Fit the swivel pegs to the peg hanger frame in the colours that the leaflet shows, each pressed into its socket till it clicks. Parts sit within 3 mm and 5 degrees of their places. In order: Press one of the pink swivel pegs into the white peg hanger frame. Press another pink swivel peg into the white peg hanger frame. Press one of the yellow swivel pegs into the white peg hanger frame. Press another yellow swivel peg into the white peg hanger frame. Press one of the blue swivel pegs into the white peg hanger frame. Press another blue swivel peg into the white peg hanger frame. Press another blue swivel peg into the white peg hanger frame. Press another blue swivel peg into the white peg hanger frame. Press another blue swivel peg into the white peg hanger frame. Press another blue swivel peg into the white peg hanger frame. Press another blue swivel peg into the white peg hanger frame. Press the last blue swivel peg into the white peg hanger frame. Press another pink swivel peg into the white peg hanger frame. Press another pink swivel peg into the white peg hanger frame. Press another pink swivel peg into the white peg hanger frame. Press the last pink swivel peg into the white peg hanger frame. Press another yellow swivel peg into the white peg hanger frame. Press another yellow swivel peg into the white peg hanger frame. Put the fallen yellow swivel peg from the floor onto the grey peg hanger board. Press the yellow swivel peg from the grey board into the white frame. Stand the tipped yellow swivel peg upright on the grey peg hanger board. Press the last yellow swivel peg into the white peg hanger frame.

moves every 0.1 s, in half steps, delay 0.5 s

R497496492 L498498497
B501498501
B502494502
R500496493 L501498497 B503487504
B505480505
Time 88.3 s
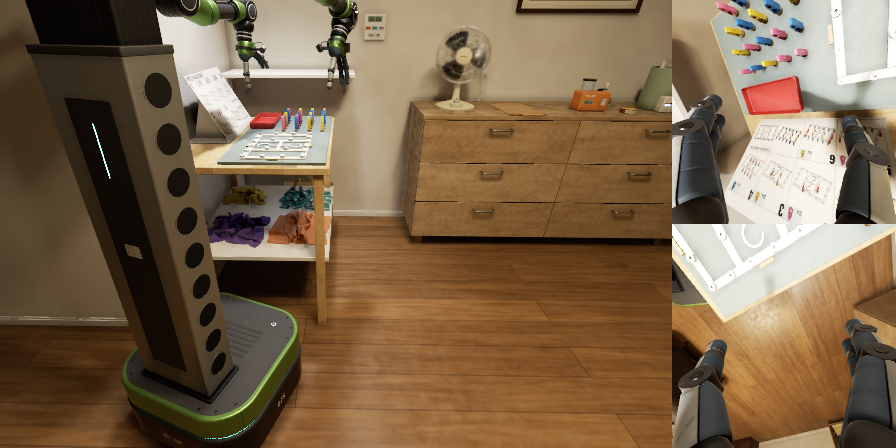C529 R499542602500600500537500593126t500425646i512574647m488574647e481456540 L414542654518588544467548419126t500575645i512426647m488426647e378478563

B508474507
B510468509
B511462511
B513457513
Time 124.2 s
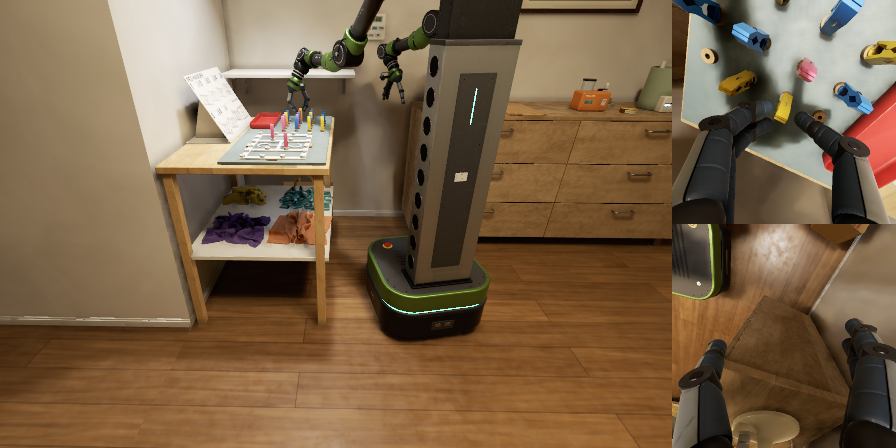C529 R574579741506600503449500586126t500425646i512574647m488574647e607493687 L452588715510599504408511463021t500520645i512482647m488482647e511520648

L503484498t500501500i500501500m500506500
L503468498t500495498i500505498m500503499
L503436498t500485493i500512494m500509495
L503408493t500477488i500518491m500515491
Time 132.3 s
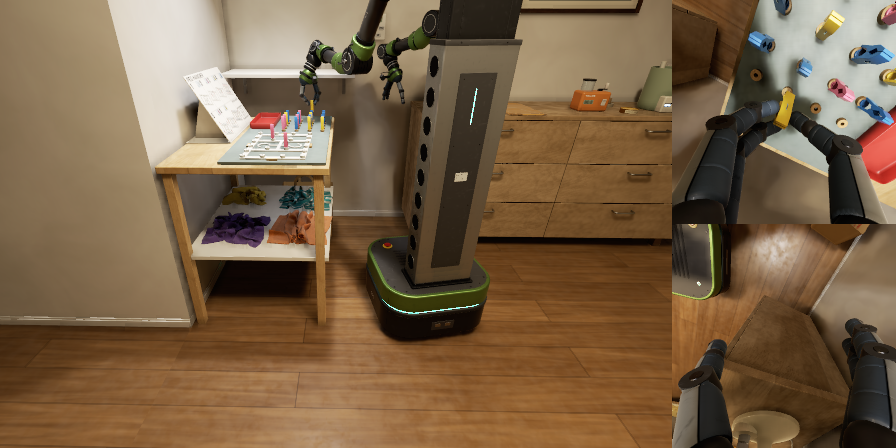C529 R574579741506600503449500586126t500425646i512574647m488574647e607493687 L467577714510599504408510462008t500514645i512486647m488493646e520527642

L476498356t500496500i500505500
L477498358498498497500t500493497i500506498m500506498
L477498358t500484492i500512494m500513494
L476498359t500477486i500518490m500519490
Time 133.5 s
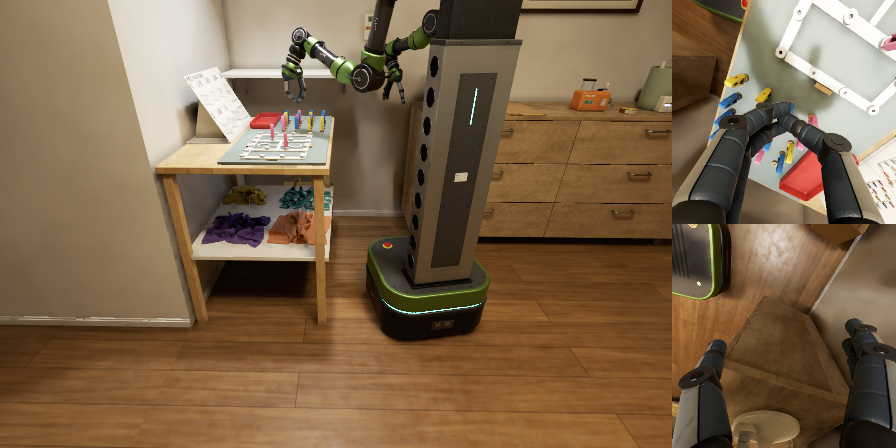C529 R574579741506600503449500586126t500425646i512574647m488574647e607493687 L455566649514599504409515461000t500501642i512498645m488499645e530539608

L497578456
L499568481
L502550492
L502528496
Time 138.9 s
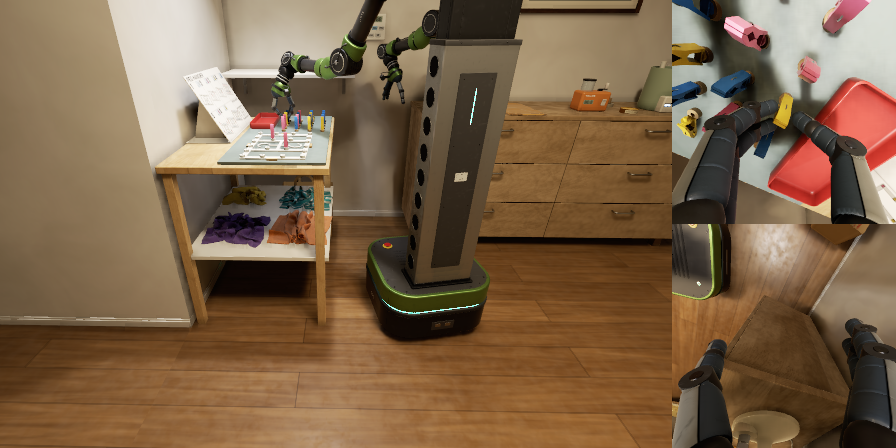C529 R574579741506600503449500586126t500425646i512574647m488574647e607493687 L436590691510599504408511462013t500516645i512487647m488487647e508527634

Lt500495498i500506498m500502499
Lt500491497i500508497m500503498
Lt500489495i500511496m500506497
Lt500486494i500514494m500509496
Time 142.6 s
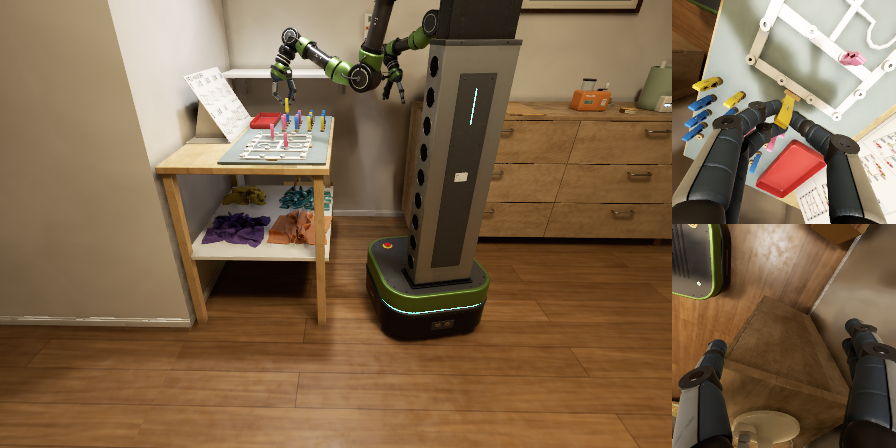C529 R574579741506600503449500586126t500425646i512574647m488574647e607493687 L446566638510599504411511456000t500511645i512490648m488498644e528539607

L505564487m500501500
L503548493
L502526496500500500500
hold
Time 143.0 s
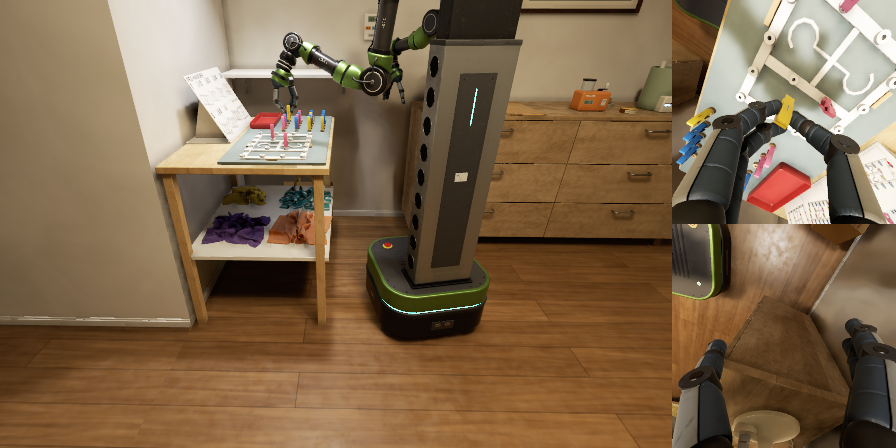C529 R574579741506600503449500586126t500425646i512574647m488574647e607493687 L449571623511599505412512454001t500511645i512490648m488497644e535540602

Lt500491496i500516493m500502499
hold
Lt500490496i500516492
Li500517492m500502499
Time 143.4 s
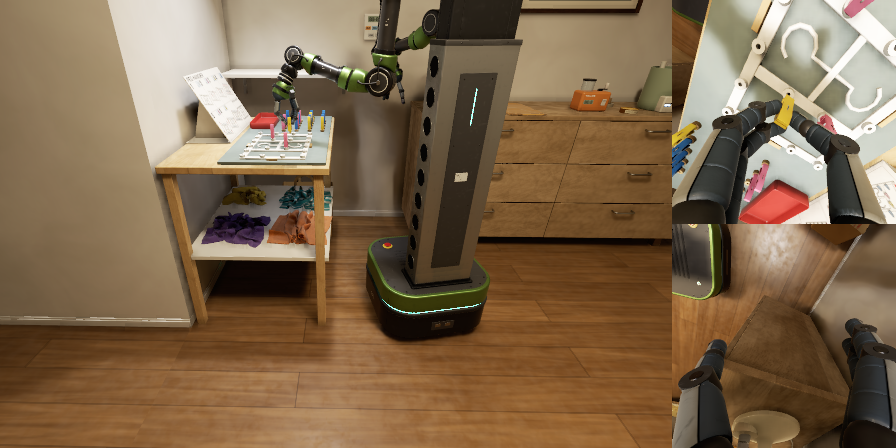C529 R574579741506600503449500586126t500425646i512574647m488574647e607493687 L450582620511599504412511454001t500511645i512490648m488497645e540540600

L502504499m500503499
L504514499498498501500t500489495
L504522499496498501500
L504524499
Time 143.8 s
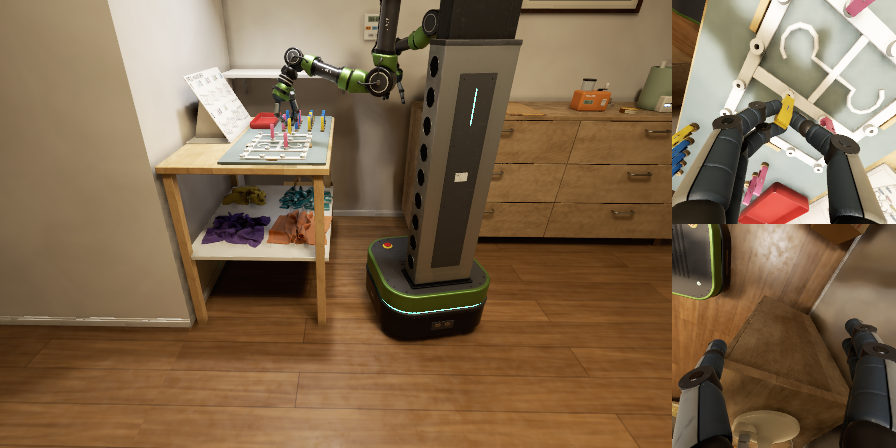C529 R574579741506600503449500586126t500425646i512574647m488574647e607493687 L450582620511599504412512454001t500511645i512490648m488497644e540540600

L502518499
L502510499
L502504499
Lt500488495i500519491m500503499
hold
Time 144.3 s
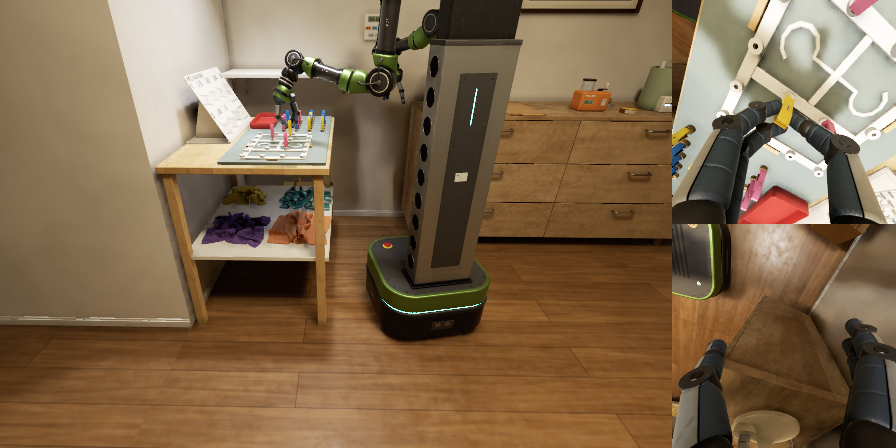C529 R574579741506600503449500586126t500425646i512574647m488574647e607493687 L450586620511599503413511453000t500511645i512490648m488498644e541540600

hold
L502506499
L502512499
L502518499
L503522498
hold
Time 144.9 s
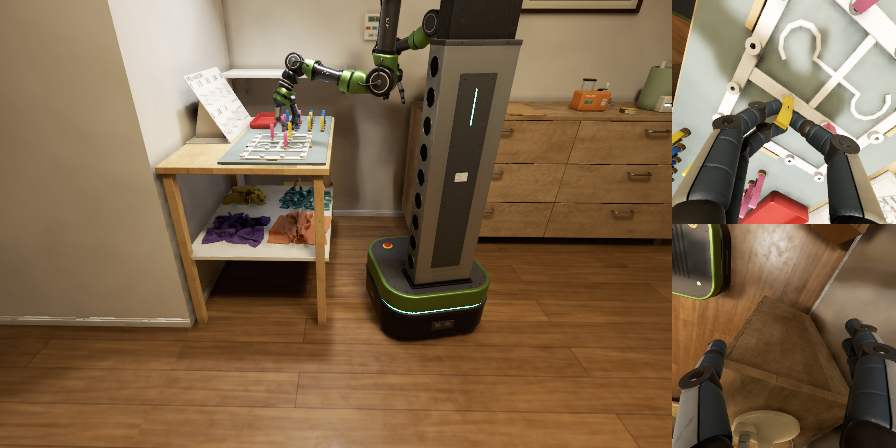C529 R574579741506600503449500586126t500425646i512574647m488574647e607493687 L450587620511599502413510453000t500511645i512490648m488498644e541540600

hold
hold
L504508499t500492497i500514494m500502499
L503506498t500497499i500505498m500501500
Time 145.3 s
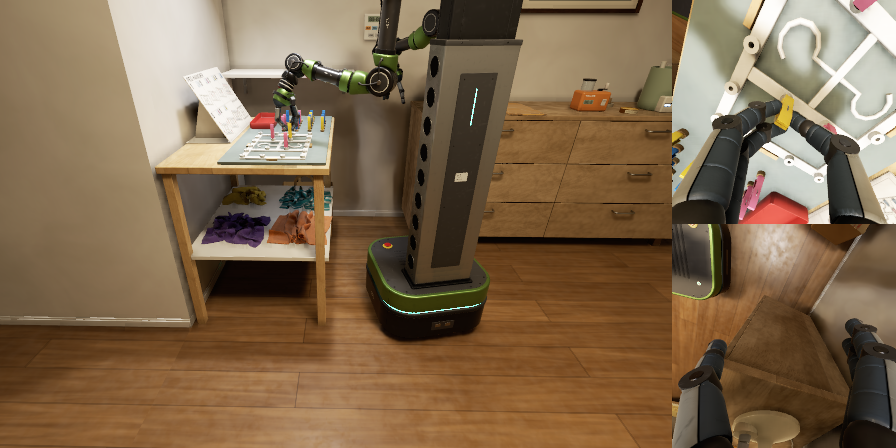C529 R574579741506600503449500586126t500425646i512574647m488574647e607493687 L450588620510599502413510453000t500511645i512490647m488498644e541540600

L503502498t500501500i500499500m500499500
L503496498t500502500i500498500m500498500
L503486498t500503500i500497500m500496500
L503470501t500504500i500497500m500495500
L504444502t500514500i500488499m500482501
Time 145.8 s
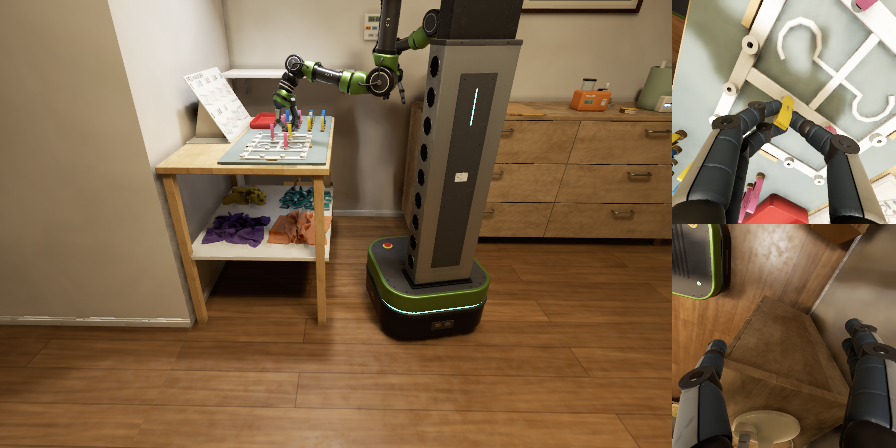C529 R574579741506600503449500586126t500425646i512574647m488574647e607493687 L450589620510599502413510453000t500511644i512490647m488498644e541540600

L505428511t500512501i500489499m500482502
L512428538t500507501i500492500
L519442570502504499500i500497500
L526464601
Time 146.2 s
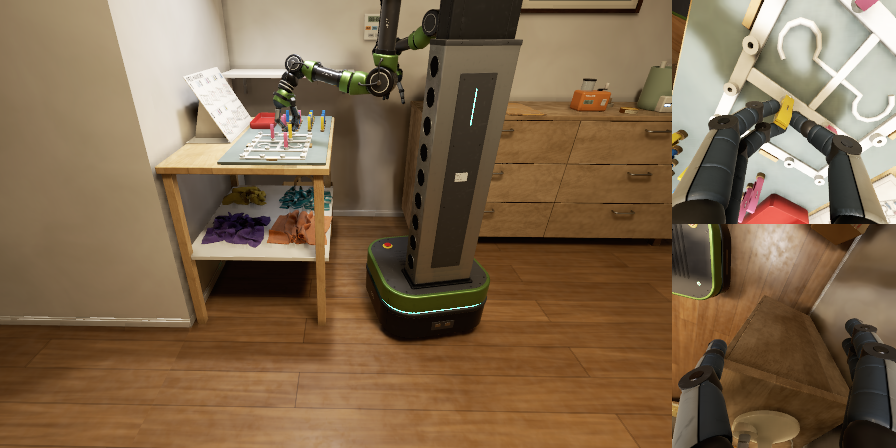C529 R574579741506600503449500586126t500425646i512574647m488574647e607493687 L450588620511599502413510453006t500514645i512486648m488496644e541541600

L530480620503506501500
L535492632503506501500
L537496635503506501500
L536498638503506501500
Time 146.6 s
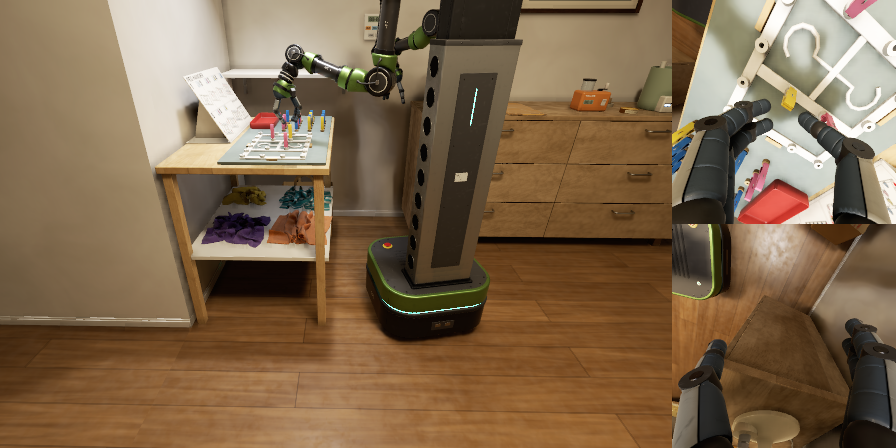C529 R574579741506600503449500586126t500425646i512574647m488574647e607493687 L451577624510599502413510453031t500525645i512476647m488478646e539540601

L535498636503506501500
L536498638503506501500
L535498636503506501500
L536502633503506501500
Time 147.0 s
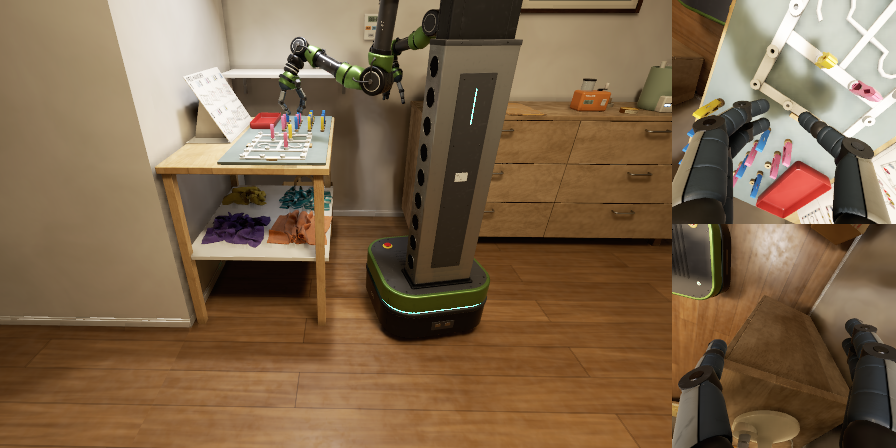C529 R574579741506600503449500586126t500425646i512574647m488574647e607493687 L455574643510599503411510456031t500525646i512476647m488477646e535540605

L533508625503506501500
L529526602
L522546575502504499500
L514562541
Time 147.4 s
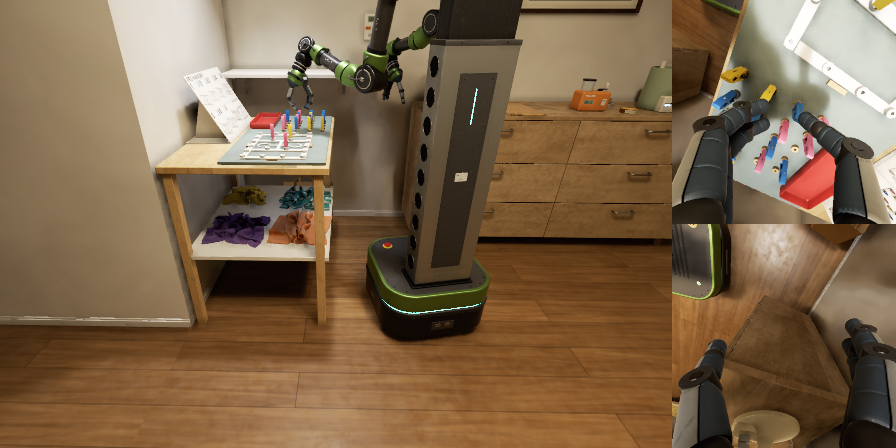C529 R574579741506600503449500586126t500425646i512574647m488574647e607493687 L461574666510599503409510459031t500525646i512476647m488477646e530538614

L506566520
L503556505
L502540499
L503522498
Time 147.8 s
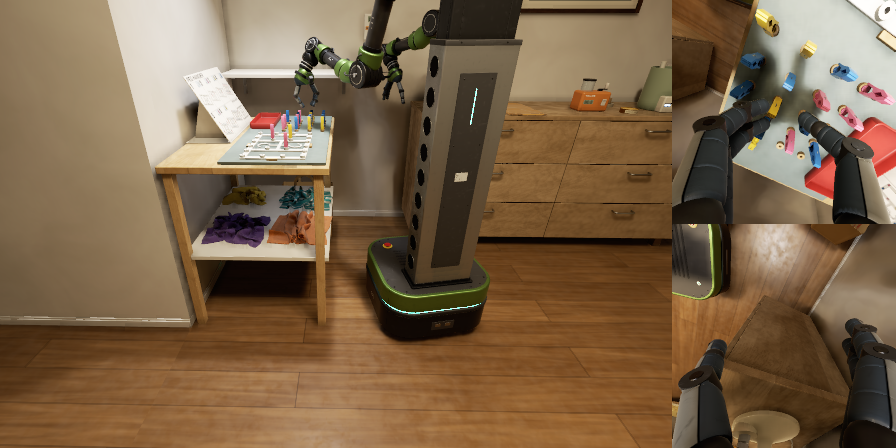C529 R574579741506600503449500586126t500425646i512574647m488574647e607493687 L465576685509600503408510461031t500525646i512476647m488477646e527536621

L503512498
hold
hold
hold
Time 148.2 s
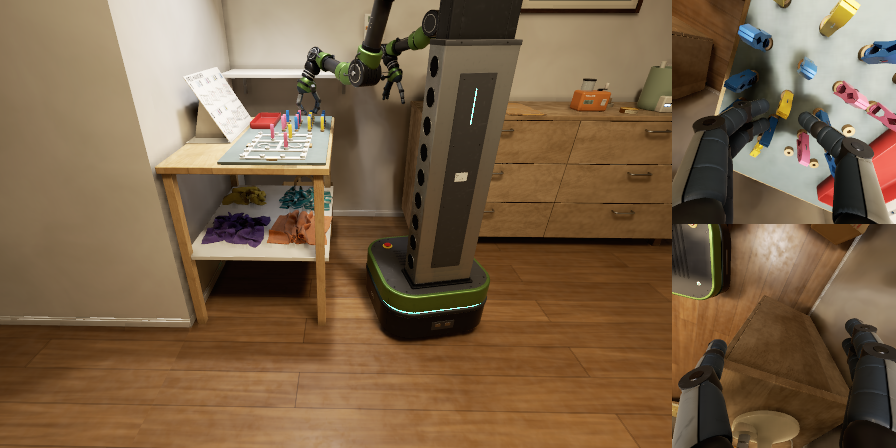C529 R574579741506600503449500586126t500425646i512574647m488574647e607493687 L466587690510599503408511462031t500525646i512476647m488477646e526536624

hold
L501496497t500495500i500506500m500504501
hold
Lt500495500i500506500m500505500
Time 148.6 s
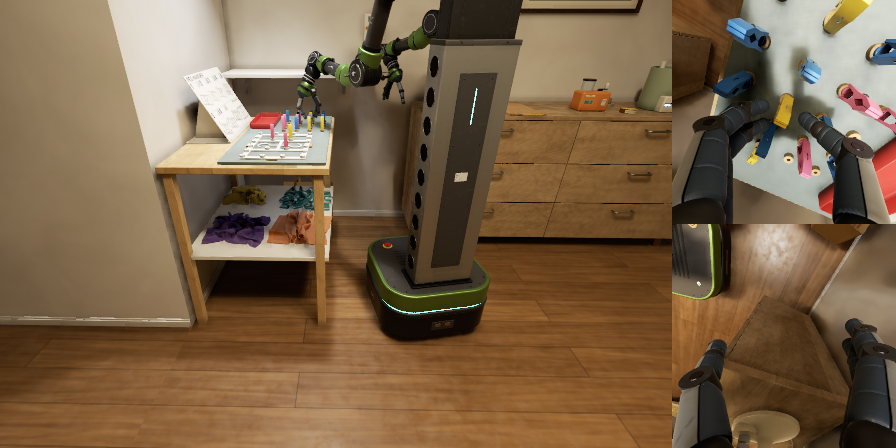C529 R574579741506600503449500586126t500425646i512574647m488574647e607493687 L467590690510599504408511462031t500525646i512476647m488477646e527536623

Lt500495500i500506500m500506500
Lt500495500i500506500m500506500
Lt500495500i500506500m500506500
Lt500495500i500506500m500506500
L502496499t500495500i500506500m500506500
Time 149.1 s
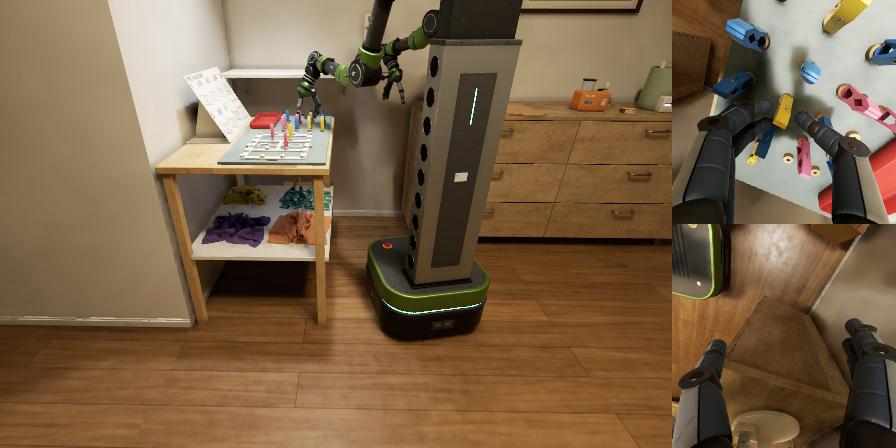C529 R574579741506600503449500586126t500425646i512574647m488574647e607493687 L466589690510599504408511462022t500520646i512481647m488481647e527536623

L502484499t500494500i500506500m500506500
L502468499t500500499i500501499m500506499
L501436497t500496498i500506497m500503498
L500410493t500490495i500510495m500505497
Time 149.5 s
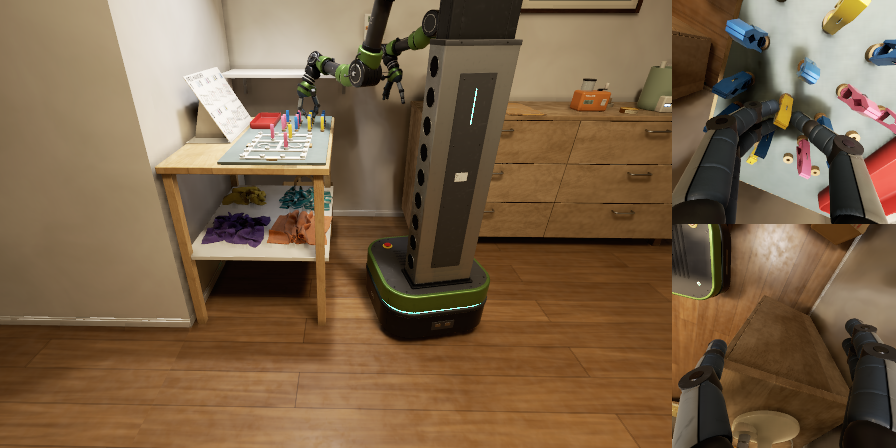C529 R574579741506600503449500586126t500425646i512574647m488574647e607493687 L466589690510599504408511462011t500515646i512487647m488487647e527536623

L494394477t500485493i500513494m500508495
L489398456500498500500t500485493i500514494m500508496
L477422424i500515494
L467450396500496500500
